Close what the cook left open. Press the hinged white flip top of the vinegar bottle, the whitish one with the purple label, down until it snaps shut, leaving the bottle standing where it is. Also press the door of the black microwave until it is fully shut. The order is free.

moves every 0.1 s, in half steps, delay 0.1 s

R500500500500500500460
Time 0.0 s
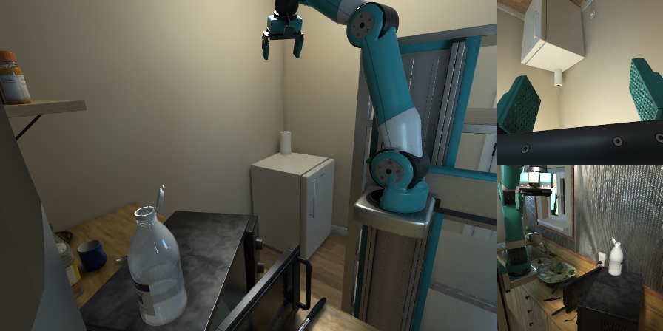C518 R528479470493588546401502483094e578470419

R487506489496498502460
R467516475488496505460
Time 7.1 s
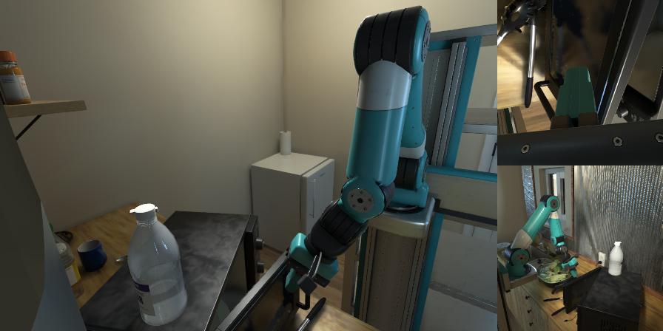C518 R517608359450585513417448522000e554491353

hold
hold
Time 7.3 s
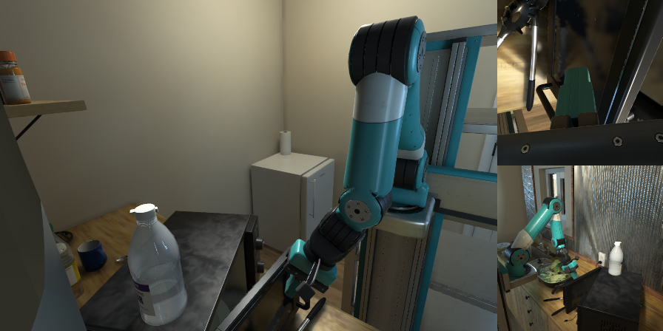C518 R516610359450586513417449522000e553492352

hold
R481498512
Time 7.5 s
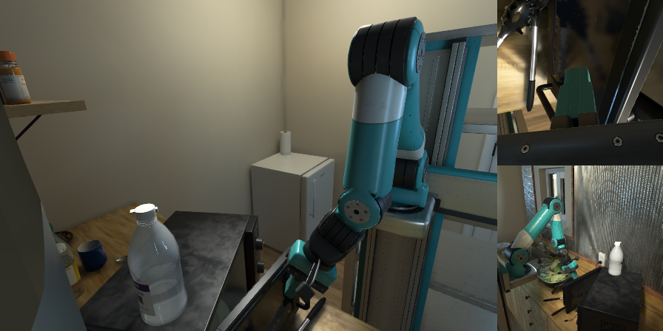C518 R516610359451586513417449522000e553492353

R462498526
R448498539
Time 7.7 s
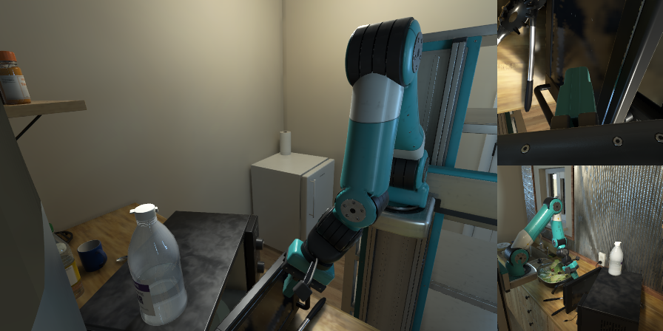C518 R512610362451586513417449522000e550492355

R448498543
R446498545
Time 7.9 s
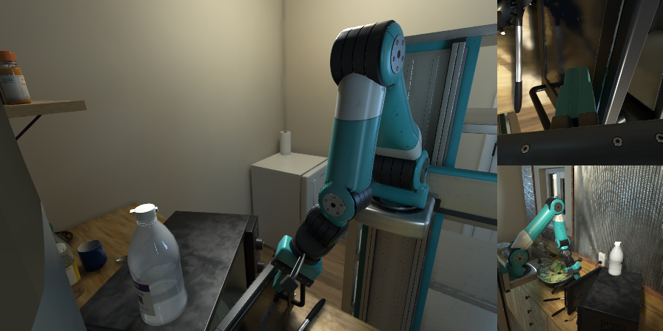C518 R508610366451586513417449522000e546492360

R448500539
R451500531
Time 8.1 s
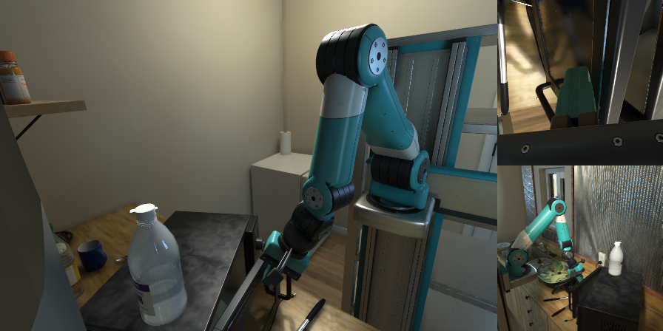C518 R502610370451586513417449522000e543492365

R456500524
R464498520
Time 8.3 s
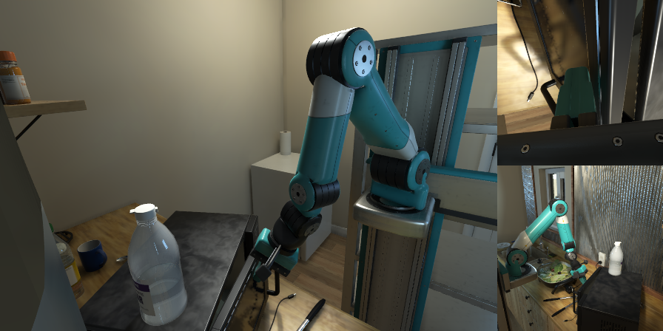C518 R497610373451586513417449522000e540492368

R467500515
R471500511
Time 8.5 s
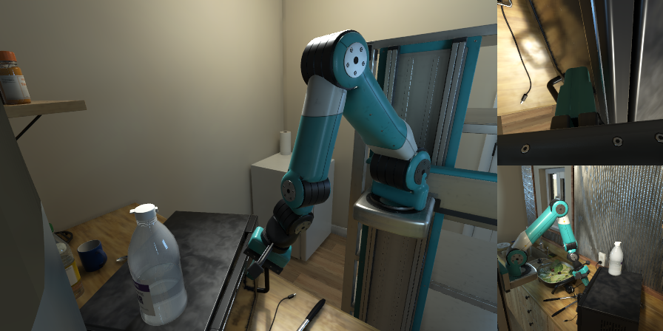C518 R494610374451586513417449522000e538492370

R477500506
R484498506
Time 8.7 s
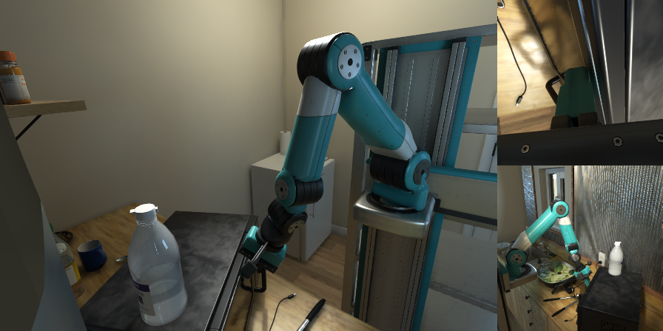C518 R492610375451586513417450522000e537493371

hold
R488498503500502504500
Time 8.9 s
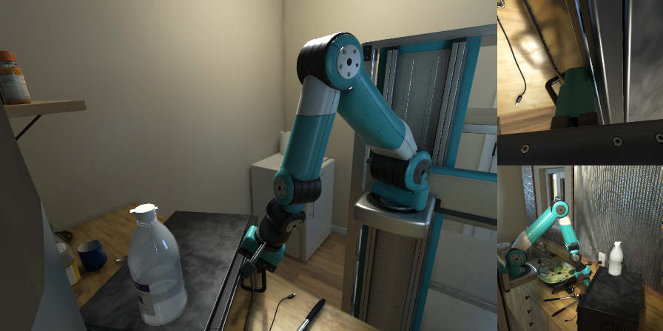C518 R492610375452587513416450522000e537493372

hold
hold
R508492499
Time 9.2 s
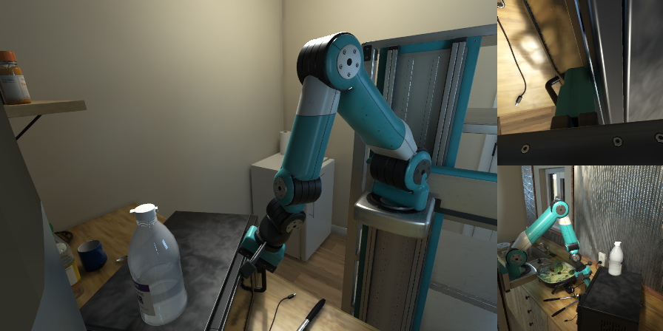C518 R492610375451586513416450522000e537493372

R532482495500502504540
R557456488
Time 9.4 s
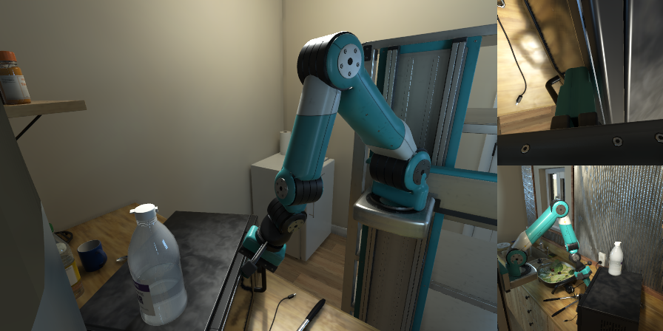C518 R496608374451586513417449523023e540491371

R569434483500500500540
R561420486500500500540
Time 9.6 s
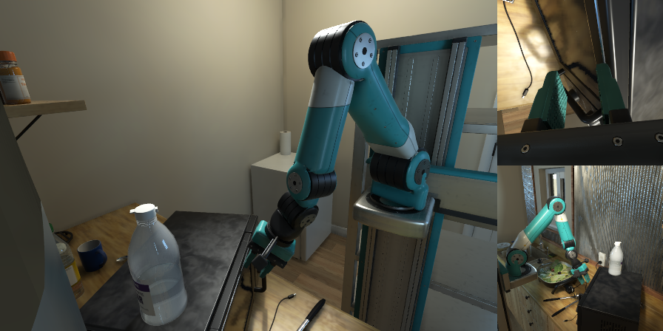C518 R502602373450586513417449523053e547485371

R547418489500500500540
R532432495500500500521
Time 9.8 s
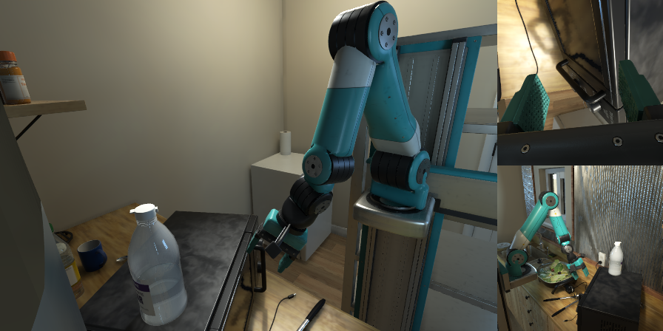C518 R507594372450586513417448523093e557479374

R518454498
R506478497
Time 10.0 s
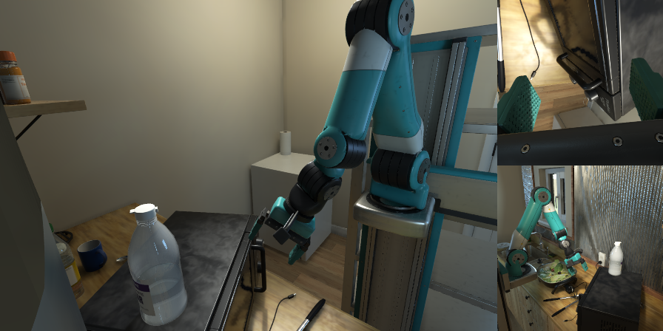C518 R509589372450586513417448522094e563475377

hold
hold
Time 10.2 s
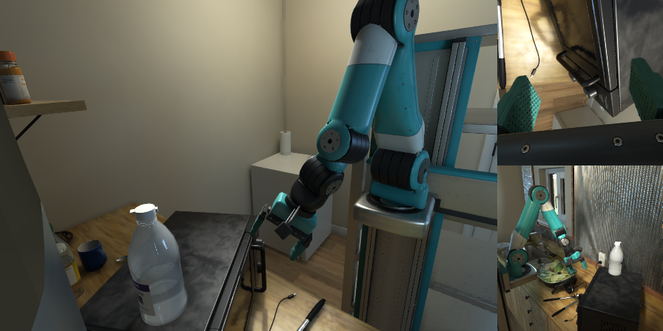C518 R509588371450586513417449522094e564475377

R500500500
hold
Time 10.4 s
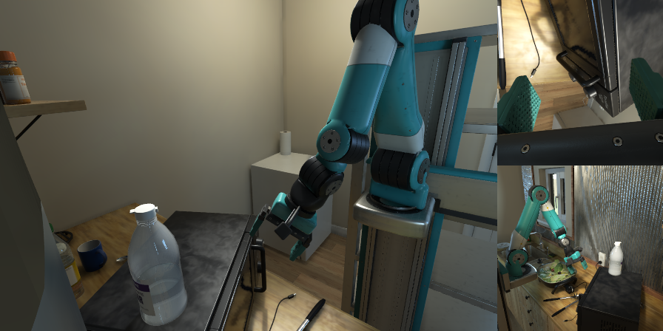C518 R509588371450586513417449522094e564475377

hold
hold
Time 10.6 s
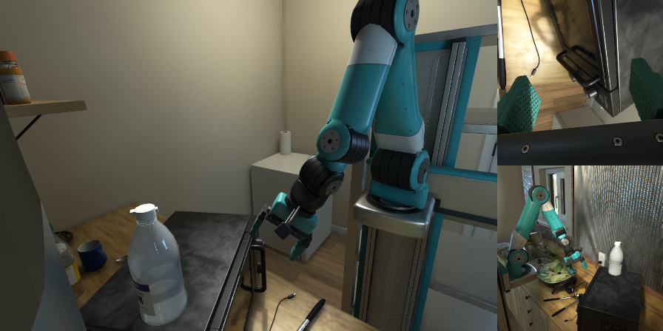C518 R509588371450586513417449522094e564475377

hold
hold
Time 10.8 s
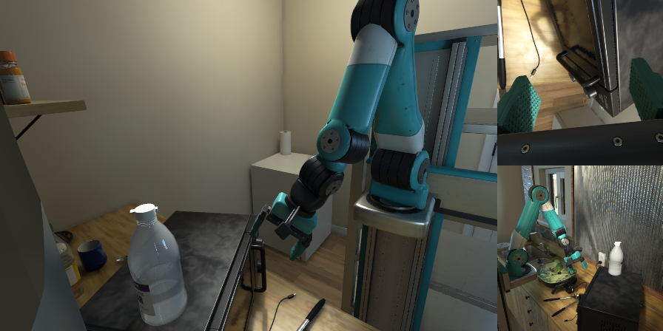C518 R509588371450586513417449522094e564475377

hold
hold
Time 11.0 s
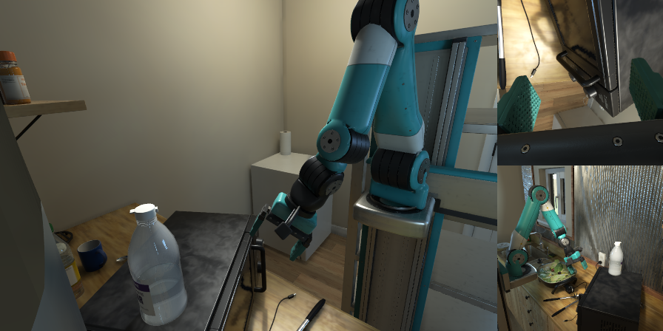C518 R509588371450586513417449522094e564475377

done
